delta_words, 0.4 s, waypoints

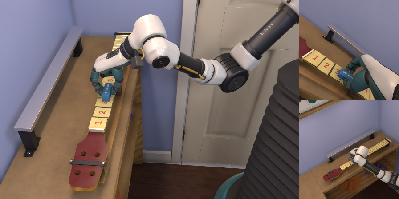R -124 553 669, -10 99 0, -99 -10 8, 17, tips 15 31 124, 24 62 125, 6 63 125, -10 43 56, -22 42 51. Base. Camera 617, 0 66 75, 100 0 0

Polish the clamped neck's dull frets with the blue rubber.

R left 12 down 1 away 2 tipaway 0 close 15t502519494i499491497m500491496r500500500l500500500 B500500500
